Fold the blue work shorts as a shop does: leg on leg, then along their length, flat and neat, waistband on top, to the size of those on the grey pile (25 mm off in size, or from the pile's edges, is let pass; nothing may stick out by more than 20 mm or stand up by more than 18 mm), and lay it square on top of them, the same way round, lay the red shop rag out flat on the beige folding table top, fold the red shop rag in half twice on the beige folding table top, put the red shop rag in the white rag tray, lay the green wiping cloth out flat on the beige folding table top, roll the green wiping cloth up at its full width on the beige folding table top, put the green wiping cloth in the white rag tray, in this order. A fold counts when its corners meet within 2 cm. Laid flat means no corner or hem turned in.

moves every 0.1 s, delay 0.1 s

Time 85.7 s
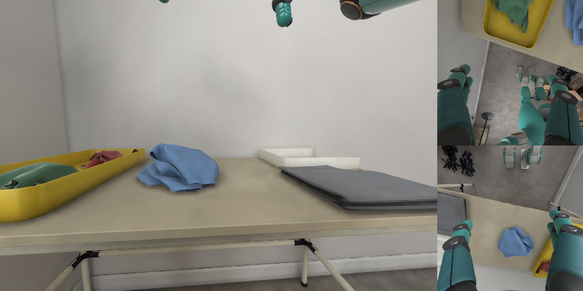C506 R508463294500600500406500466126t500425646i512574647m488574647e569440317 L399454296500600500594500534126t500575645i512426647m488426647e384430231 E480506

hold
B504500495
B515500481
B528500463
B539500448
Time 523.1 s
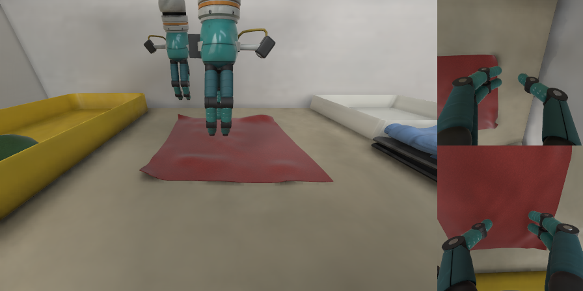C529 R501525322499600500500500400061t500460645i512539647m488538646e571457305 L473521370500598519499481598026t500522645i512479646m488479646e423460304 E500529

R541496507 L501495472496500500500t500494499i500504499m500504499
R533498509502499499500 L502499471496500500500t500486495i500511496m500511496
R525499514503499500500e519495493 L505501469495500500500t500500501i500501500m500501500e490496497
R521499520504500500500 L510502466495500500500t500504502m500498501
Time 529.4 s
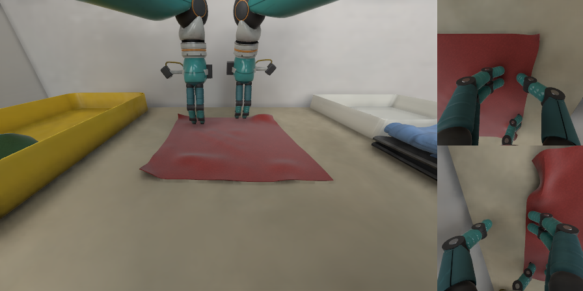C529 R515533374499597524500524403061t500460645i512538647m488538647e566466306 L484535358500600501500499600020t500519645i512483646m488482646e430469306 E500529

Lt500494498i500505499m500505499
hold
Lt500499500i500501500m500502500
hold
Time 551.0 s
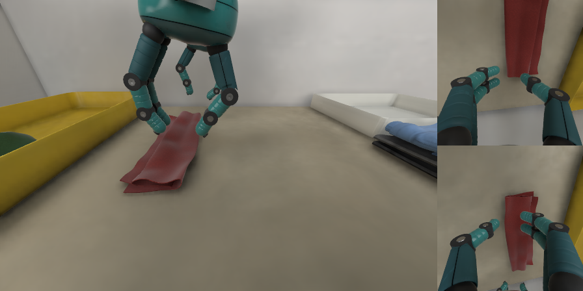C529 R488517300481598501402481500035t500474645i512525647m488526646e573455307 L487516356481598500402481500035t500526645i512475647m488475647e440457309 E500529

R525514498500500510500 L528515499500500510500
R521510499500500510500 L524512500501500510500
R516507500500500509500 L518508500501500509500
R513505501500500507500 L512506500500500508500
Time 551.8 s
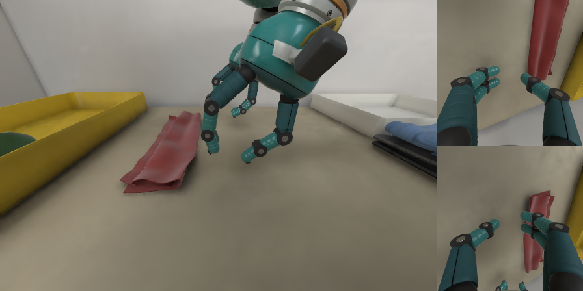C529 R503525300457590500410457500035t500474645i512525647m488526646e602465295 L503525355457590499410457500035t500526645i512475647m488475647e483466296 E500529

R498494503500500492500 L499495500500500492500
R497493503500500490500 L496492499500500490500
R497489503500500488500 L496488497500500488500
R496484503500500486500 L495484497500500486500
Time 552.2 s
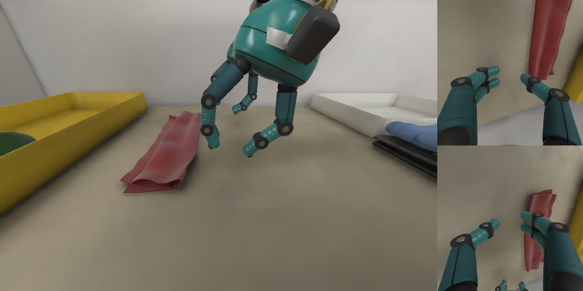C529 R502523301465594500406465500035t500474645i512525647m488526646e597461298 L503523355465594500406465500035t500526645i512475647m488475647e470461303 E500529

R493484502500500486500e467477514 L493483497499500485500
R491485501500500486500 L491484496499500486500
R487486500500500488500 L486485495500500488500
R482487499500500489500 L482487494500500489500
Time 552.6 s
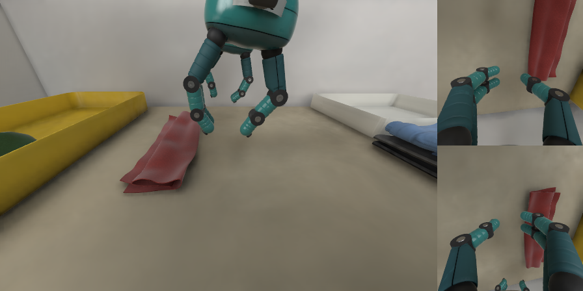C529 R500516302485599500401485500035t500474645i512525647m488526646e583452304 L500516353486599500401486500035t500526645i512475647m488475647e449456308 E500529

R482490499500500491500 L482490496499499491500
R485493500500500494500 L485492498499499494500
R492496500 L492495499500500497500
hold
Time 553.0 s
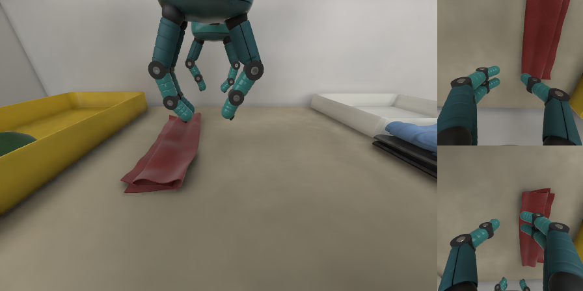C529 R493511302499600500400499500035t500474645i512525647m488526646e568448307 L493511351499600500400499499035t500526645i512475647m488475647e433454309 E500529

hold
hold
hold
R492501504500500497500t500492500i500508500m500508500 L492501497500500497500t500508500i500493500m500493500
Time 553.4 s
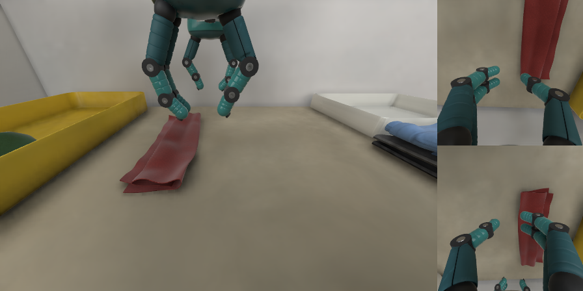C529 R493511302499600500400499500035t500474645i512525647m488526646e567448307 L493510351500600500400500500035t500526645i512475647m488475647e431454309 E500529

R484502509500500494500t500484500i500516500m500516500 L484503495500500495500t500516500i500484500m500484500
R476504513500500492500t500484500i500517500m500516500 L476505494500500492500t500517500i500483500m500483500
R473506514500500490500 L474507493499500490500
R474510513501500488500t500495500 L474511493499500488500
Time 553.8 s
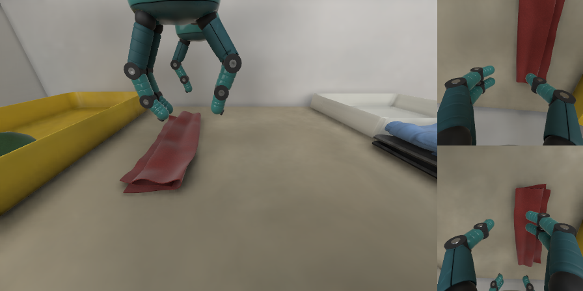C529 R486512305507600500400507500059t500461645i512537647m488537647e557448308 L487512350507600500400507500059t500539646i512463647m488463647e421456307 E500529

R476513513501500488500 L477515494500500487500
R481517510501499487500 L481518495500500487500
R488519507501499488500 L487519496500500488500
R494519504501500492500 L493519498500500491500
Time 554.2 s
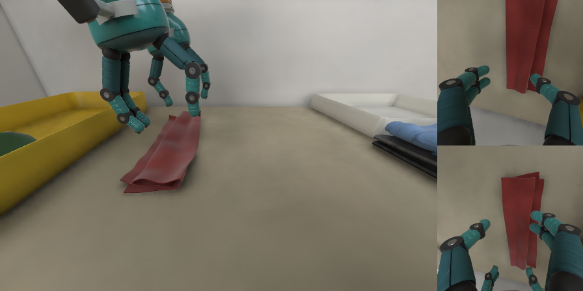C529 R477518310526597500403526500069t500456645i512543647m488542646e535451306 L477518347526597500403526500070t500544645i512457647m488457647e403463301 E500529

R498519502500500496500e486508496 L498519500500500495500
R500517501500500498500 L501518500
R500514500 L501515500
R501509500 L500509500
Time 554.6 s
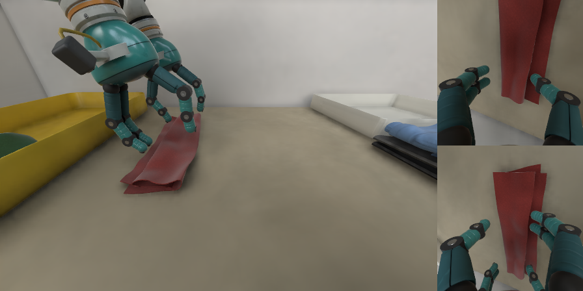C529 R476527309534594500406534500069t500456645i512543647m488542646e528457301 L477528344534594500406534499070t500544645i512457647m488457647e399471295 E500529

L500502500
hold
hold
R501500499 L501500501
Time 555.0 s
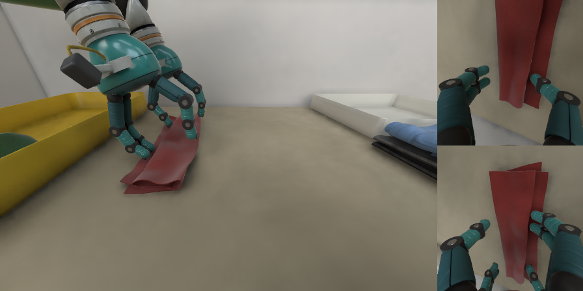C529 R476530309534594500406534500069t500456645i512543647m488542646e528458301 L476530344534594500406534499070t500544645i512457647m488457647e400472295 E500529

R503501498 L502501501
R505501498 L504501501
R506500499 L505500500
R506500500 L506500500
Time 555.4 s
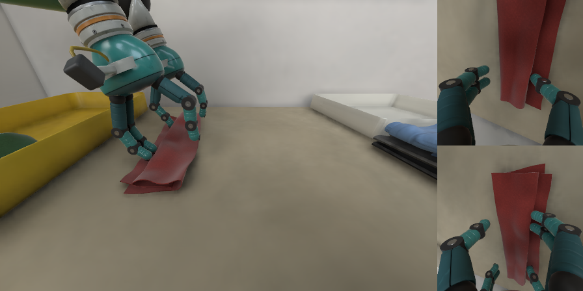C529 R478530308534594501406534500069t500456645i512543647m488542646e530458302 L478530344534594500406534499070t500544645i512457647m488457647e400472296 E500529

R507500500 L507500500
R507500500 L507500500
R507500500 L507500500
R506500500 L506501500
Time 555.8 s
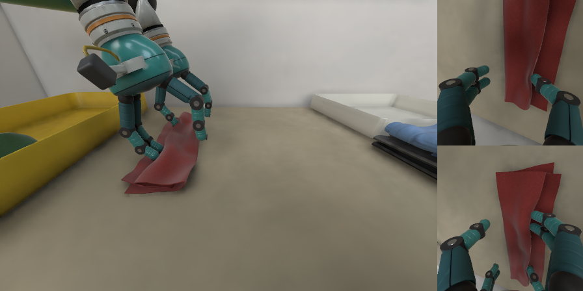C529 R481530308534594501406534500069t500456645i512543647m488542646e533458303 L481530344534594500406534499070t500544645i512457647m488457647e402473297 E500529

R504500500 L504500500
R502500500 L502500500
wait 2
R501499500 L501499500
R502498500 L503497499500501500500
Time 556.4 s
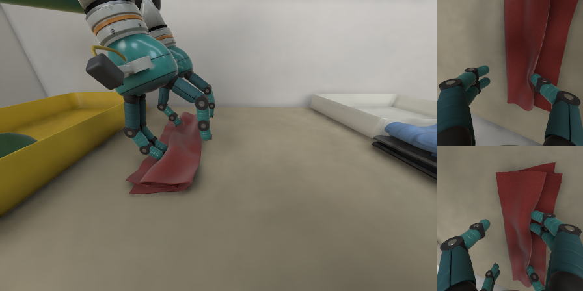C529 R483530308534594500406534500069t500456645i512543647m488542646e535457303 L482530344534594500406534499070t500544645i512457647m488457647e404473297 E500529

R504496500501500501500 L504495499
R505495500 L505494500
R505494500500500500500 L506494500
R506494500 L506493500
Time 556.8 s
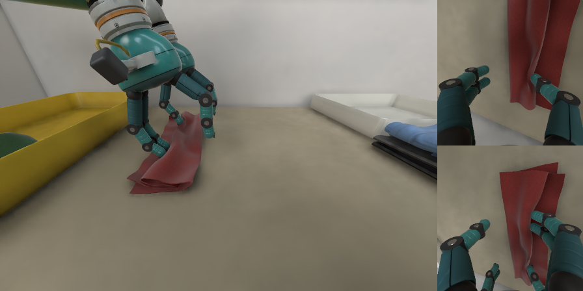C529 R484528308533594501406533500069t500456645i512543647m488542646e537456304 L484528344534594500406534500070t500544645i512457647m488457647e405472298 E500529

R506493500 L506492500
R506493500 L506492500
R506493500 L507493500e504494502
R507493500 L508494500500500499500
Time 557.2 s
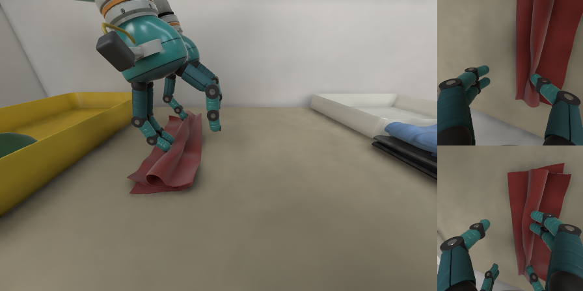C529 R487525308534594501406534500069t500456645i512543647m488542646e540454304 L486525344534594500406534500070t500544645i512457647m488457647e407471299 E500529

R508494500 L508495500
R508495500 L508495500
R507496500 L508495500
R507496500 L508496499
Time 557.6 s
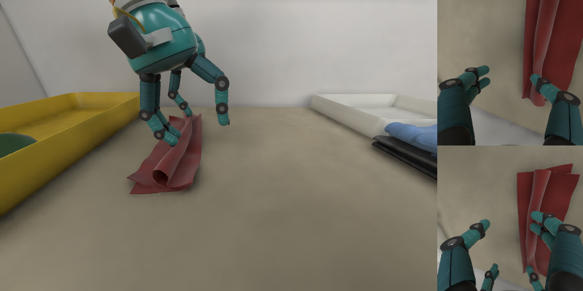C529 R490523308534594501406534500069t500456645i512543647m488542646e543453305 L490523344535594500406535500070t500544645i512457647m488457647e409469300 E500529

R506497500 L507498499
R504498500 L505499500
hold
R501500500
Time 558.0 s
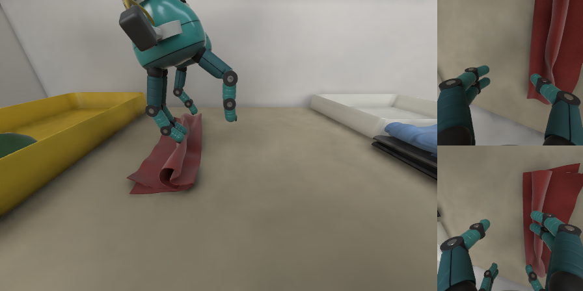C529 R492521308534594501406534500069t500456645i512543647m488542646e546452305 L493522343535594500406535500070t500544645i512457647m488457647e411469301 E500529

L500500500
hold
hold
hold
R496500498500500502500t500504500i500497500m500496500 L495500502500500503500t500496500i500503500m500503500
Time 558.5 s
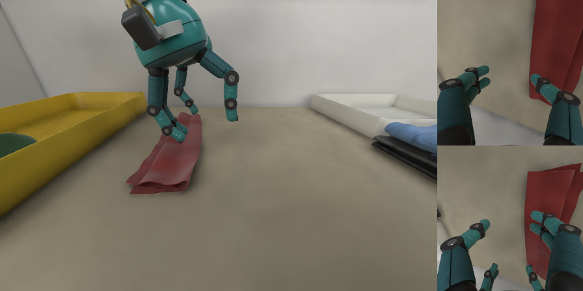C529 R493521308534594501406534500069t500456645i512543647m488542646e546452305 L493522344535594500406535500070t500544645i512457647m488457647e411469301 E500529

R491500496500500505500t500512500i500488500m500488500e500498500 L489499503500500505500t500488500i500512500m500512500
R487501493500499507500t500512500m500488500 L485499505500499507500t500488500
R485501491499499509500t500512500i500488500m500488500 L481500507500499509500t500488500i500512500m500512500
R484501490499500511500i500492500 L480500508500499510500t500492500i500508500m500508500
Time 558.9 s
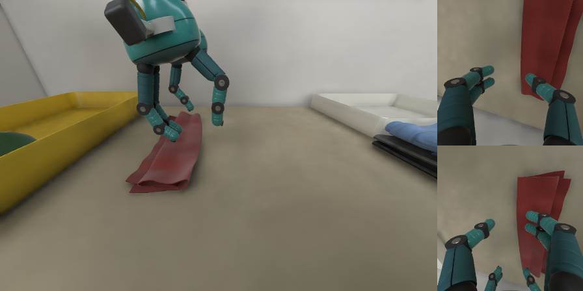C529 R487520309526597501403526499049t500467646i512533647m488533646e545450307 L487519348527596500404527500050t500534645i512467647m488467647e411466304 E500529

R483501490500500512500t500505499i500496499m500497499 L480502508500499511500t500495499i500504499m500504499e506489502
R483502490500499511500t500503500i500497500m500497500 L481502507500499512500t500497500i500504500m500503500
R483504490500499511500t500503500i500498500 L482503506500500511500t500497499i500503499m500503499
R484509490t500508498i500494499m500494499 L482509506499500507500t500492499i500507499m500506499
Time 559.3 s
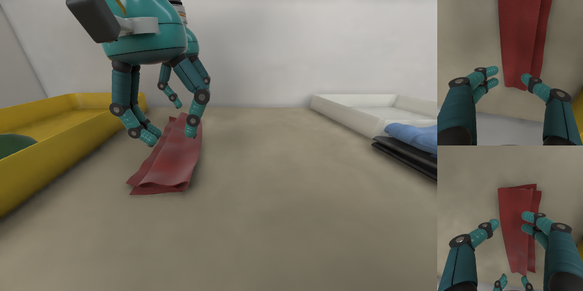C529 R480523301509600501400509498038t500473645i512528647m488527646e548453305 L479523348510599500401510498038t500527645i512473647m488473646e414464302 E500529

R485513491500500502500t500501500i500499500m500500501 L482513507t500499500i500501500m500501500
R489517494t500506499i500495499m500495499 L487517504t500495499i500505499m500504499
R496518498t500498501i500499500m500499500 L495518502t500502501i500500501m500501501
R500516500t500504499i500496499m500496499 L499516501t500496500i500503500m500503500
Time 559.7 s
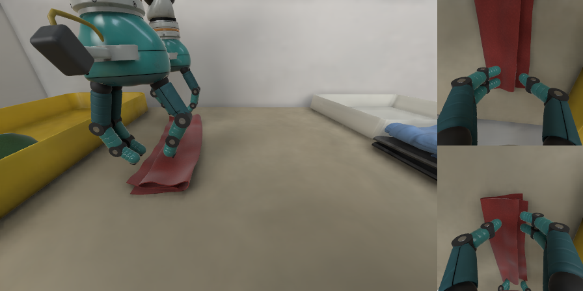C529 R475529298506600501400506498029t500478645i512524646m488524646e545458305 L472528351506600499400506498029t500523644i512477646m488476646e413465302 E500529

R500513500t500497501i500500501m500500501 L500512501t500502501i500499501m500500501
R499507499 L500507500
Rt500497501
hold
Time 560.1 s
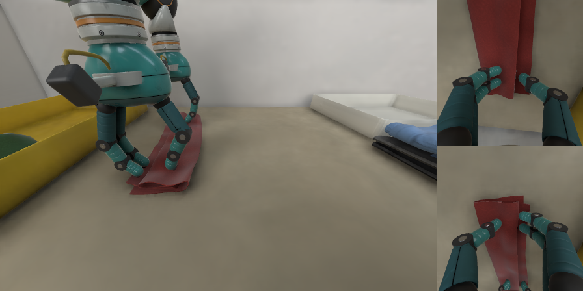C529 R474533298505600501400505498030t500476645i512523647m488523647e544461305 L472533351506600499400506498030t500524645i512477647m488477647e413468301 E500529

R501500500
hold
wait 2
R500501500 L500501500
hold
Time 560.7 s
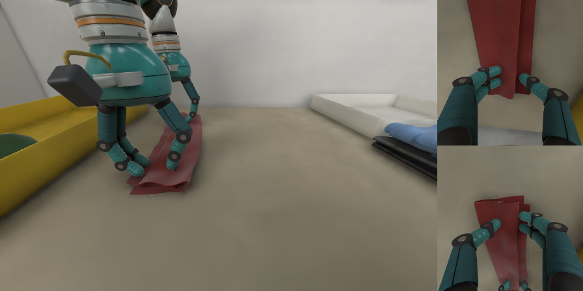C529 R475533298505600501400505498031t500476645i512523647m488523647e545461305 L472533351506600499400506498031t500524645i512477647m488477647e413468301 E500529

R500501500 L500501500
R500501500 L500501500
hold
R500501500 L500501500
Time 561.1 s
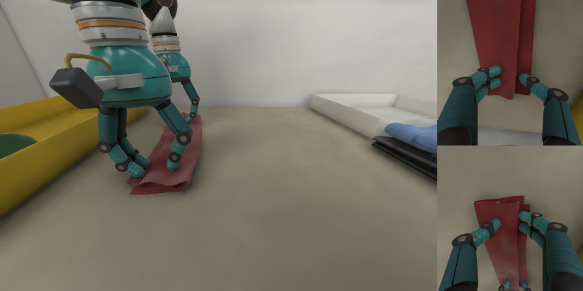C529 R475534298505600501400505498031t500476645i512523647m488523647e544461305 L472533351506600499400506498031t500524645i512477647m488477647e413469301 E500529

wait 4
L500501500
R500501500
L500501500
R500501500 L501501500
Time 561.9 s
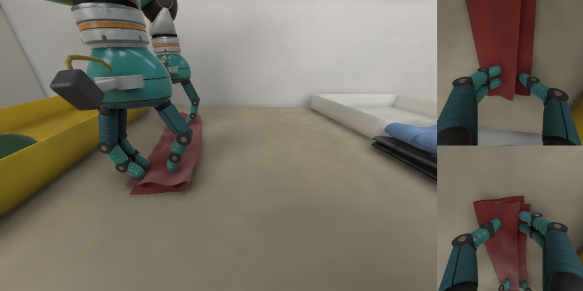C529 R475534298505600501400505498031t500476645i512523647m488523647e544462305 L472534351506600499400506498031t500524645i512477647m488477647e413469301 E500529

R500501500
L500501500
R500501500
hold
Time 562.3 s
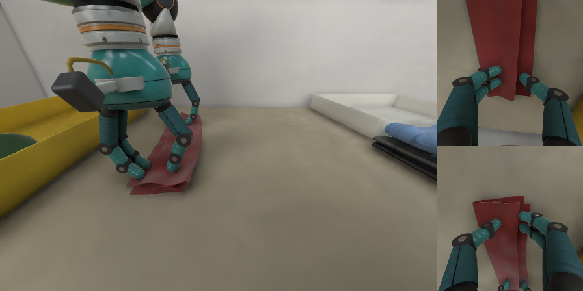C529 R475535298505600501400505498031t500476645i512523647m488523647e544462305 L472534351506600499400506498031t500524645i512477647m488477647e413469301 E500529

hold
Ri500501499
L500501500
R500501500m500501499
L500501500
Ri500500501m500501500 L500501500
hold
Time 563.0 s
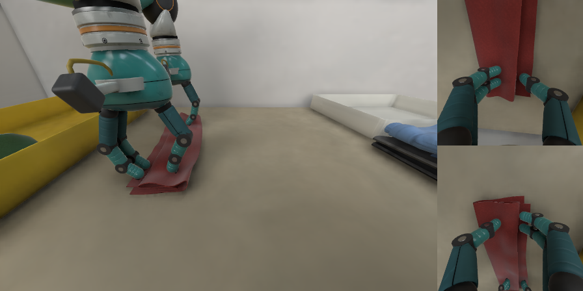C529 R475535298505600501400505498031t500476645i512524646m488523646e544462305 L472535351506600499400506498031t500524645i512477647m488477647e413469301 E500529

L500501500
R500501500
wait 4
R500500500
Rm500501501 Lt500501501
R500501500
hold
hold
Ri500501500
Rm500501500
hold
hold
R501500500499500503500 L500501500501500502500t500502500
R501499500499500505500i500501501 L500501500501500503500
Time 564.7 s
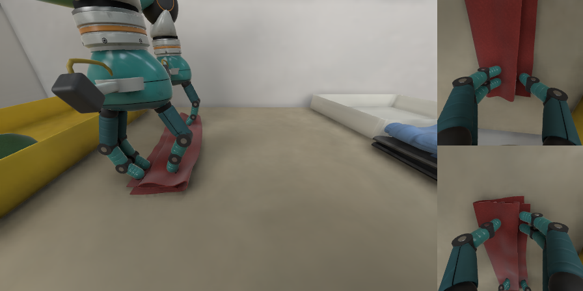C529 R475535298505600501400505498031t500476645i512523646m488523647e544462305 L472535351506600499400506498030t500524646i512477647m488477647e413469302 E500529

hold
L500500501500499501500
Ri500499500m500499500
Ri500499499
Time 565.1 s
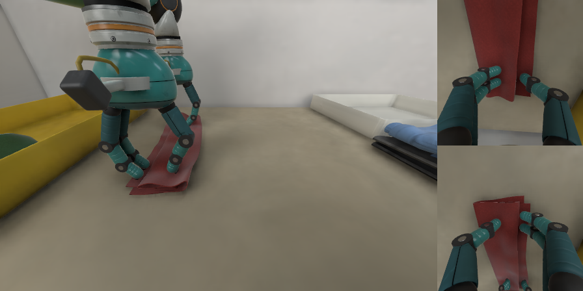C529 R475535298501600500400501498031t500476645i512524647m488524647e547463306 L472535351503600500400503497032t500525646i512477647m488477647e414469302 E500529

Rt500504500i500494499m500496500 Lt500496500i500505500m500504500
Rt500505500m500495500 Lt500495500m500505500
Ri500495500m500495500 Lt500495500i500505500m500505500
R500501500t500505500i500495500m500495500 Lt500495500i500506500m500505500
Rt500505500i500496500m500495500 L500501500t500495500i500506500m500505500
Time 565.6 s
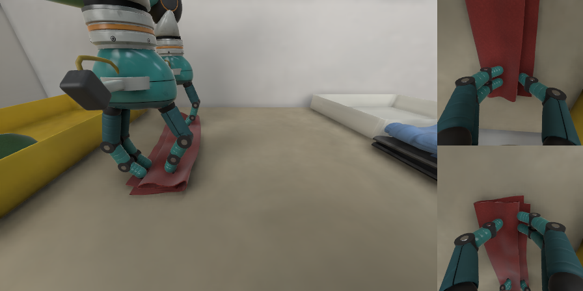C529 R475534298501600500400501498023t500480645i512519646m488520647e547463306 L472535351503600500400503497024t500521646i512481647m488481647e415469302 E500529

R500501500t500505500i500495500m500495500 Lt500495500i500506500m500505500
Rt500505500i500495500m500495500 Lt500494500i500506500m500505500
R500501500t500505500i500495500m500495500 Lt500494500i500506500m500506500
Rt500505500i500495500m500494500 Lt500494500i500506500m500506500
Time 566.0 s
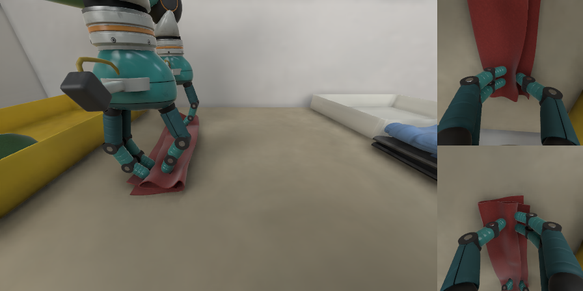C529 R475535298501600500400501498013t500485646i512515647m488515647e547463306 L472535351503600500400503497014t500517646i512487647m488485647e415469302 E500529

Rt500505500i500494500m500494500 Lt500494499i500507499m500506499
Rt500506500i500494500m500494500 Lt500493499i500507499m500506499
Rt500506499i500493499m500493499 Lt500493499i500507499m500506500
Rt500502499i500492499m500492499 Lt500498499
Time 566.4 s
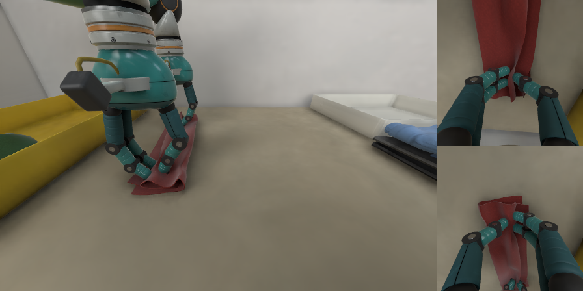C529 R475535298501600500400501498006t500488646i512512648m488510648e547463306 L472535351503600500400503497004t500512646i512492647m488491647e415469302 E500529

R500501500i500491499m500492499 L500501500i500507499m500506499
Ri500492499m500492499 L500501500t500495498i500503499m500503499
R501501500m500495498 L499501500t500488496i500506497m500507497
Rt500509497i500494497m500493497 L499500500t500483493i500509495m500511495
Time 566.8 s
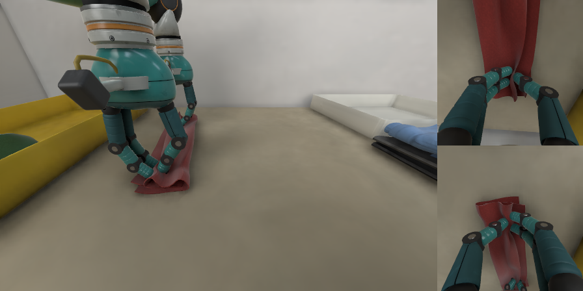C529 R474534298501600500400501498001t500488646i512506648m488506648e547463306 L472534351503600500400503497003t500513647i512495647m488492648e415469302 E500529

R501501500t500515494i500490494m500489494 Lt500480491i500512493m500514493
Rt500518492i500488493m500486493
R500500500 Lt500483492
R500500500
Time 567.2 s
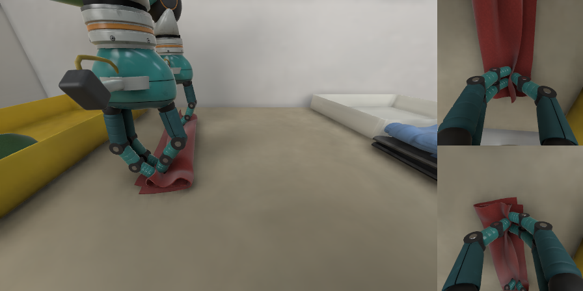C529 R475534298501600500400501498000t500492645i512504647m488504647e547463306 L472534351503600500400503497000t500509646i512493647m488492647e414469302 E500529

hold
L500500501i500514494
R500501500
L500501500
hold
L499500500
hold
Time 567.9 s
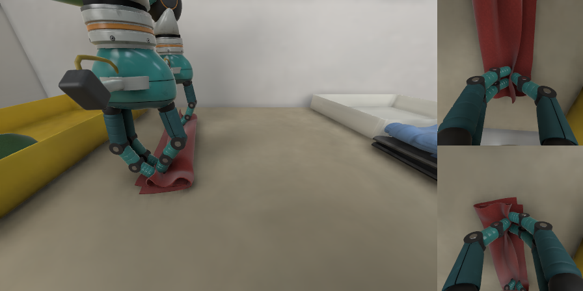C529 R475534298501600500400501498000t500492645i512504647m488504647e547463306 L472534351503600500400503497000t500509646i512493647m488493647e414469302 E500529

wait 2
R502496501500500501500 L504496500500501500500
R505491501 L508491500500501501500
R506485500 L510486500
R505480499500501500500m500488494 L510482500500501501500
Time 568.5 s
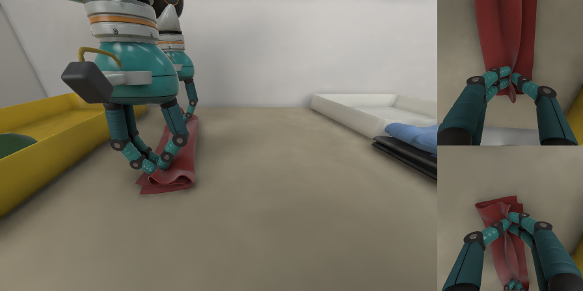C529 R476533298500600500400500498000t500492645i512504647m488504647e549462306 L474532351502600500400502498000t500509646i512493647m488493647e416468302 E500529

R503477499 L508479500500501501500
R502476500500501500500 L504477499500501501500
R500475499 L500476498
R497475498 L496475498
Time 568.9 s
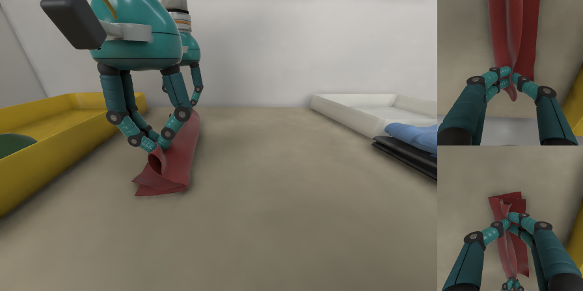C529 R477523298500600500400500499000t500492645i512504647m488503647e551456306 L477523351501600500400501500000t500509646i512493647m488493647e418463303 E500529

R494475498 L494475499
R491476499 L493477499
R490477499 L491478499
R488479499 L489478499
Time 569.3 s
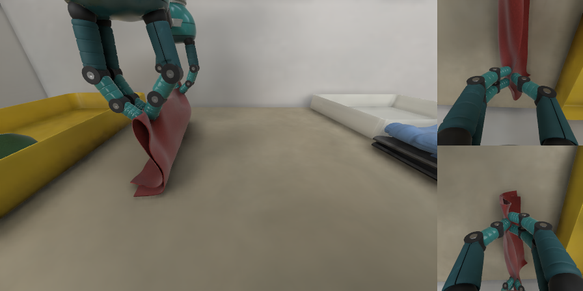C529 R475512297500600500400500500000t500492645i512504647m488503647e549451305 L475512350501600500400501500000t500509646i512494647m488493647e416458303 E500529

R486480499e488486496 L487479498
R485481499 L485480498e489487495
R484482499 L484482498
R484484499 L483485499
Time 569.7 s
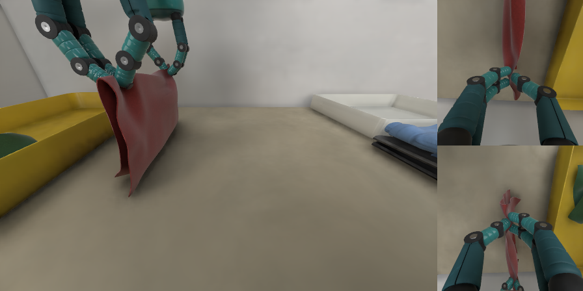C529 R469502297500600500400500500000t500492645i512504647m488503647e544445303 L469503349501600500400501500000t500509646i512494647m488493647e412453301 E500529

R485488499 L485489500
R489493500 L489493500
R494497500 L494496500
hold
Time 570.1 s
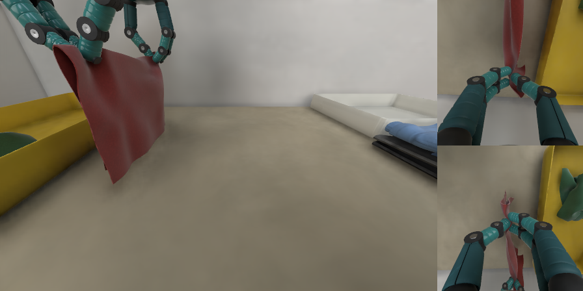C529 R462495299500600500400500500000t500492645i512504647m488503647e536441304 L462496351501600500400501500000t500509646i512494647m488493647e407449302 E500529

L500500500500500501500
hold
hold
hold
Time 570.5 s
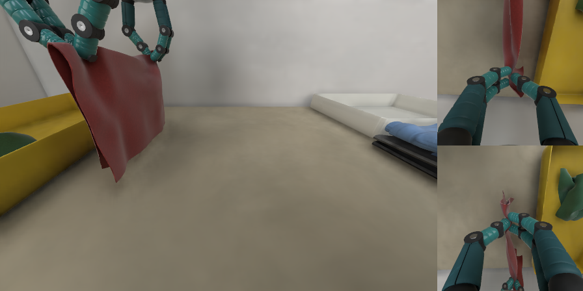C529 R461495299500600500400500500000t500492645i512504647m488503647e536441304 L461495351500600500400500500000t500509646i512494647m488493647e407449302 E500529

hold
hold
hold
hold
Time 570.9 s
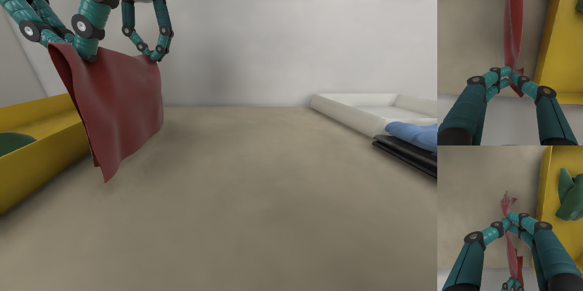C529 R462495299500600500400500500000t500492645i512504647m488503647e536441304 L461495351500600500400500500000t500509646i512494647m488493647e407449302 E500529

hold
hold
hold
hold
